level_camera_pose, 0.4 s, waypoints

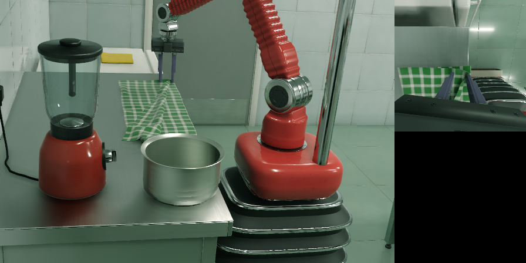R -78 673 2174, 1 100 0, 100 -1 4, 38. Camera 693, 3 38 92, 100 -7 0
R480668793501600500600499504038

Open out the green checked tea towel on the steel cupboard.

R480670793
